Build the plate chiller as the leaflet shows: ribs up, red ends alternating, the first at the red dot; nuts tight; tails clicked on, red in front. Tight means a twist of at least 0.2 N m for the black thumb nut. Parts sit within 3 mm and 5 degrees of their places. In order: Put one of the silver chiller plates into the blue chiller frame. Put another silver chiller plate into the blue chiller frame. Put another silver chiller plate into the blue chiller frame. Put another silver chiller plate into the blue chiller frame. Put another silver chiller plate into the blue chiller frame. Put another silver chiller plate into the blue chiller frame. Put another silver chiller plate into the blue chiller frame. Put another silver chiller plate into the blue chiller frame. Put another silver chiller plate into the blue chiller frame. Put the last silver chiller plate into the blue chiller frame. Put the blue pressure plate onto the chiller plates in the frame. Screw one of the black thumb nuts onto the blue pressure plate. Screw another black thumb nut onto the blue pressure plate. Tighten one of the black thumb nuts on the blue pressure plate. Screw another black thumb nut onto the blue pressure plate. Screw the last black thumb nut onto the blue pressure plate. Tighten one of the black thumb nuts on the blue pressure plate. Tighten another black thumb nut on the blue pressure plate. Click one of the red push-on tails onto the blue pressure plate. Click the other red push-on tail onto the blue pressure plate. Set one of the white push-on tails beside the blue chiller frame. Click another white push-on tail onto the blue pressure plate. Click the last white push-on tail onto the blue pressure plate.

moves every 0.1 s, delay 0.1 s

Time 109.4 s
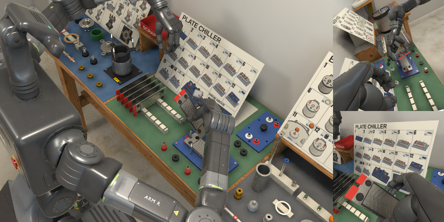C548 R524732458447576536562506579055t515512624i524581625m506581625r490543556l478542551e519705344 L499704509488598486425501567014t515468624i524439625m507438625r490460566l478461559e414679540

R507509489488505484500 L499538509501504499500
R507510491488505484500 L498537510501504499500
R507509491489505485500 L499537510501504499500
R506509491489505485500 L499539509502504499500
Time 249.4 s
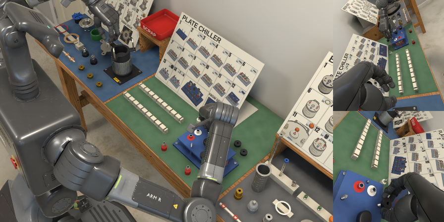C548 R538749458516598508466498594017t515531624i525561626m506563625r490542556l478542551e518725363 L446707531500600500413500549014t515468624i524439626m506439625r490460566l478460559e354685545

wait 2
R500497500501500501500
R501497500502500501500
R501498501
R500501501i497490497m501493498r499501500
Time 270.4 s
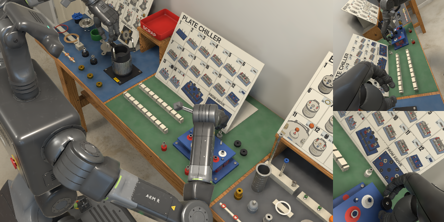C548 R538754458500600499530501595031t516524625i524570625m506570625r490540566l479540559e517727362 L446707531500600500413500549014t515468624i524439626m506439625r490460566l478460559e354685545

R500498499501448500500
R499498500501448501500
R500499500500448501500
R500499500500448500500
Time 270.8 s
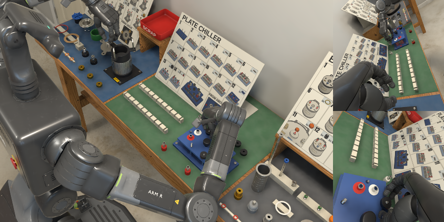C548 R538754458500600500457500591031t516524625i524570625m506570625r490540566l478539560e520723373 L446707531500600500413500549014t515468624i524439626m506439625r490460566l478460559e354685545

R499499499501448500500
R498498500501459500500
R497498502500479500500
hold
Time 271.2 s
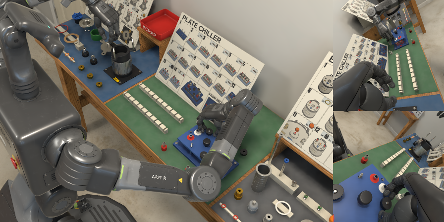C548 R538753459499600501412499548031t516524625i524570625m506570625r490540566l478539560e522718387 L446707531500600500413500549014t515468624i524439626m506439625r490460566l478460559e354685545

R499499500
hold
hold
hold
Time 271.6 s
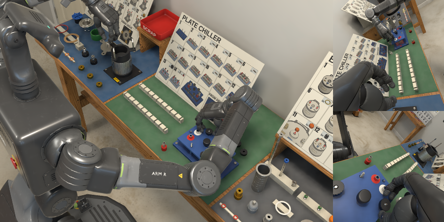C548 R538753459500600500411500546031t516524625i524570625m506570625r490540566l478539560e522718387 L446707531500600500413500549014t515468624i524439626m506439625r490460566l478460559e354685545

R501499498t499506500i500496500m500495500
hold
R501499498i500496500m500495500
Rt500500499i500496500m500495500
Ri500496500m500495500
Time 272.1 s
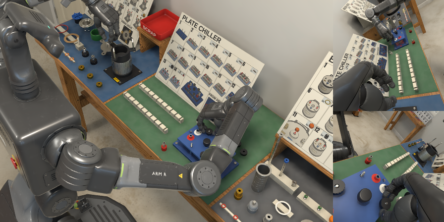C548 R538753459500600500411500546022t515528625i524565625m506564625r490540566l478539560e522718387 L446707531500600500413500549014t515468624i524439626m506439625r490460566l478460559e354685545

Ri500496500m500495500
Ri500501500m500495500
Rt501505499i499498499m500498499
Rt502517496i498492498m499493497r500501498l501501498
Rt503528491i498486496m499488494r500500497
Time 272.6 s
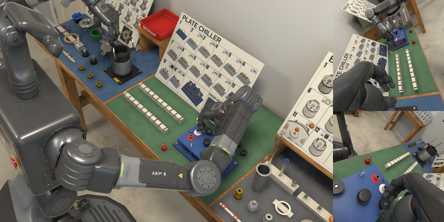C548 R538753459500600500411500546020t515527624i524563625m506560626r490540566l478539560e522718387 L446707531500600500413500549014t515468624i524439626m506439625r490460566l478460559e354685545

R500499499500504500500t502522493i499490497m499490495l501501497
R500499499500508500500t502522493i498488496m500489495r500500497
R500499499500510500500t503523492r500500497l501500498
R500499499500512500500i498488496m500488495l500500498
